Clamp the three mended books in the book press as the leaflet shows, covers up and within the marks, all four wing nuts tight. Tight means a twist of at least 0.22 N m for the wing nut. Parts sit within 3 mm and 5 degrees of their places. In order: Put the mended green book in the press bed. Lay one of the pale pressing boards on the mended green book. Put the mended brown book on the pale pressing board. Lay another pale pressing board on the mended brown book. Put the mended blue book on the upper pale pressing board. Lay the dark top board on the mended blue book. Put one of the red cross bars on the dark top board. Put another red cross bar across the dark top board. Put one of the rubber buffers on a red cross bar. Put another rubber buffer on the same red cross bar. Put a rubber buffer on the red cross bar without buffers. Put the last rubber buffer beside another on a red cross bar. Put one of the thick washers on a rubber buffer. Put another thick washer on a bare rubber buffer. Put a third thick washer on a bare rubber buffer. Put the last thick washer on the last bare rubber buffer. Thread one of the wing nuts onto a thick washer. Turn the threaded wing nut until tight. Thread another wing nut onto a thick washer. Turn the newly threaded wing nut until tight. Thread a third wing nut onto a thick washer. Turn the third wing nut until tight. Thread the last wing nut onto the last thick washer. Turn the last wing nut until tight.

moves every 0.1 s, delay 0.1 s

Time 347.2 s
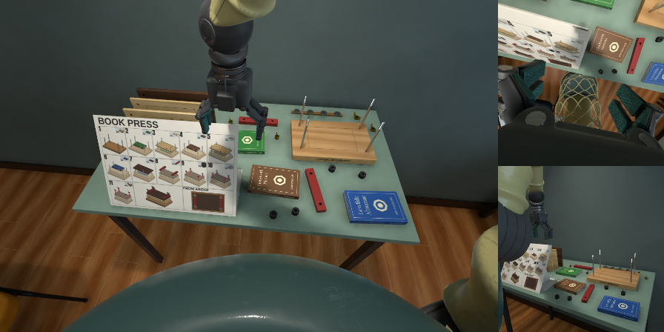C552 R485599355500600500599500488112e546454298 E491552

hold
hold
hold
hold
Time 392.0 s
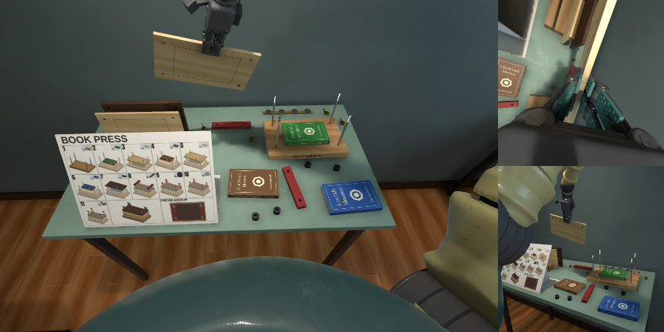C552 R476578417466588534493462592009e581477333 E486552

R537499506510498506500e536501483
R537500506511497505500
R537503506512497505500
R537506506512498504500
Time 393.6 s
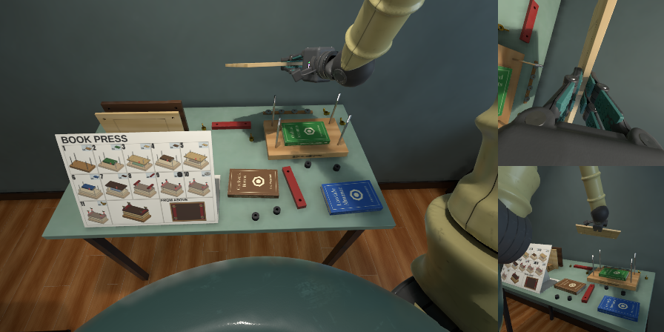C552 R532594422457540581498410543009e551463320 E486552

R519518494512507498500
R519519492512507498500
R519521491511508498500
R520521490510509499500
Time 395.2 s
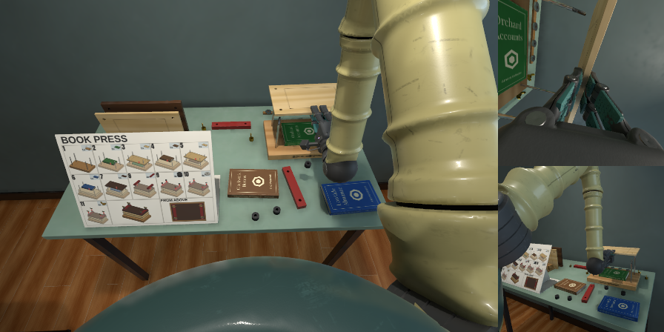C552 R557628409493501600500400501009e547508364 E486552

hold
hold
R500499500502500500500
hold
hold
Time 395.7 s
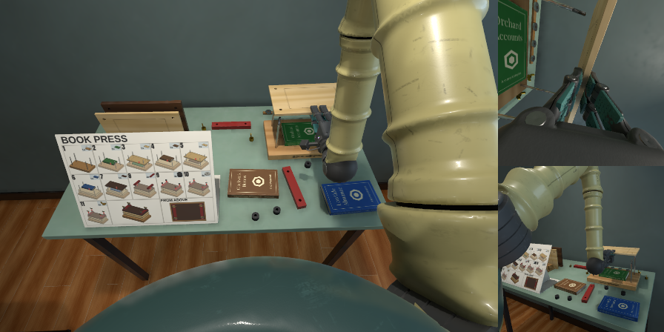C552 R556628409493501600500400501009e547509365 E486552

R499501499
R499502498502501501500
R499503499
R499504500502500500500
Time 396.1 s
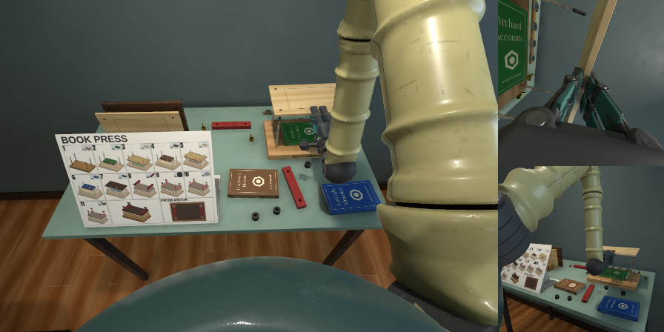C552 R556629409494500600500400500009e548510365 E486552

R499504499
R499503498502500500500e504507504
R500503499502500500500
R500503499502500500500
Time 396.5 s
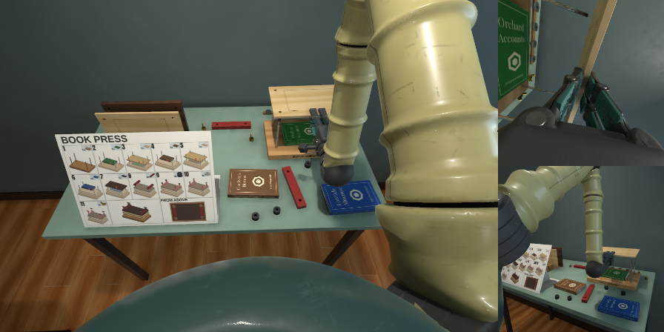C552 R556631409494498600500400498009e548513367 E486552

hold
hold
hold
hold
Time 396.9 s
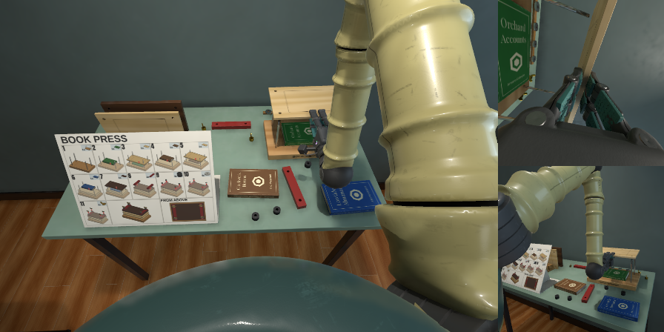C552 R556632409494497600500400497009e549514368 E486552

hold
R500501500
R500502499
R500503499
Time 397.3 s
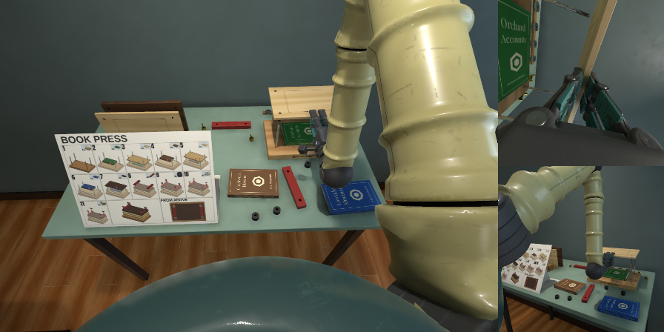C552 R556632409494497600500400497009e548515368 E486552

R500503499
hold
hold
hold
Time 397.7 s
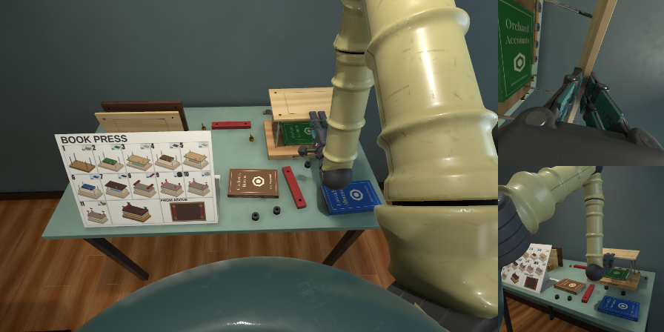C552 R556633408494497600500400497009e548516369 E486552

R499501499
R499503499
R500503500
R500503501500499500500
R500503500
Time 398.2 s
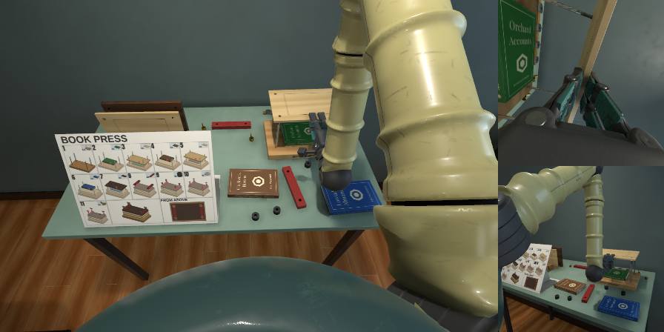C552 R556635408494497600500400497009e548518369 E486552

R500502499
R500501499
R500500500
hold
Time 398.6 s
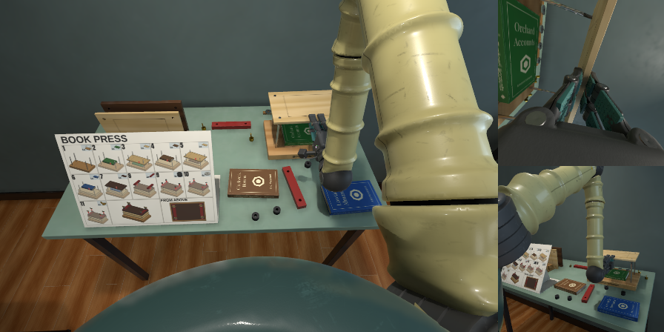C552 R556636408493498600500400498009e548519370 E486552

hold
R499502500
R499505500
R499509500
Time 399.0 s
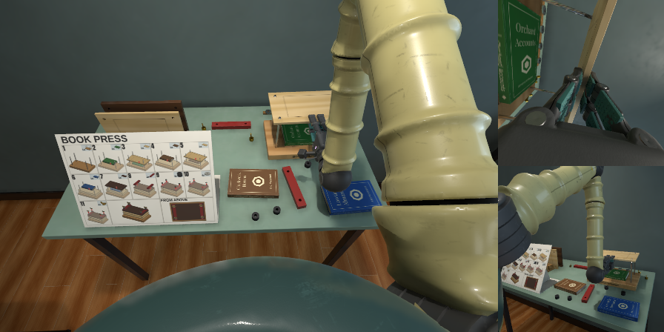C552 R556637408493498600500400498009e548519370 E486552

R499511500500500500500
R499512499
R499512499500500500500e502512505
R499512499e503511505
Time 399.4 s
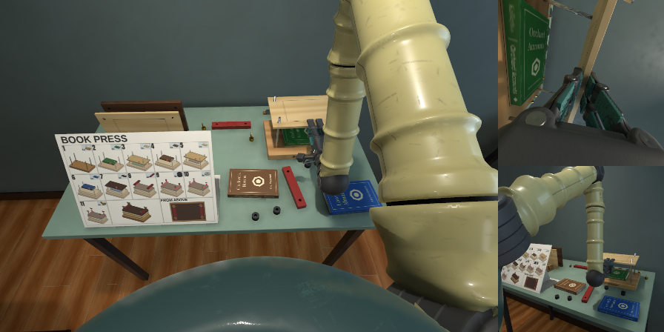C552 R556642408494499600500400499009e548524372 E486552

R500511499500500500500e501510505
R500510499e500510505
R499509499500500499500e500509504
R499507499e500507503
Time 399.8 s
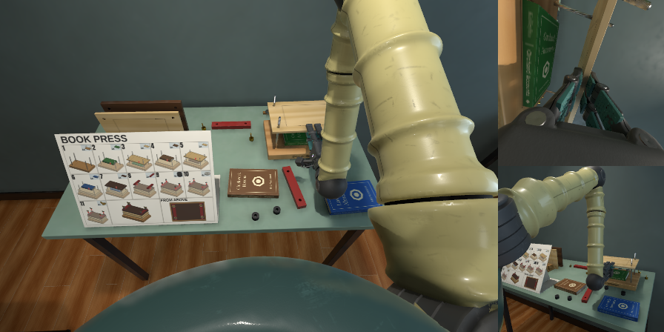C552 R556647408494500600500400500009e548529374 E486552

R499504499e500505502
Re500502501
hold
hold
R500503500
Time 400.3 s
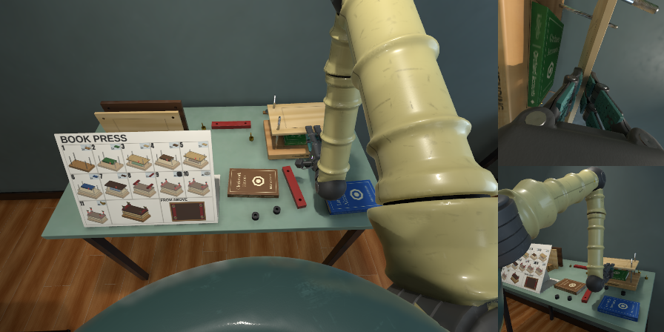C552 R556649408494500600499400500009e548531375 E486552

R500507500500500501500
R500510500
R500511500500500500500
R500512500
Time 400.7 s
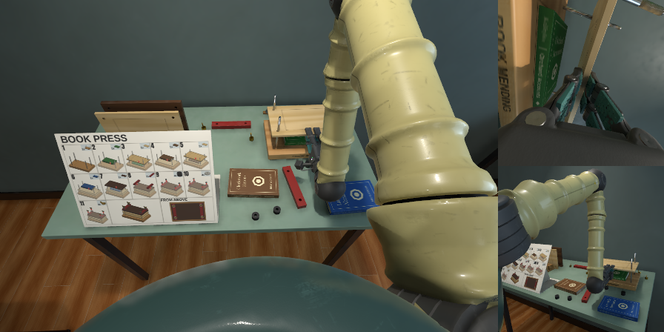C552 R556652408494501600500400501009e549534376 E486552

R500513499500500500500
R500513499
R500513500500500500500
R500512500
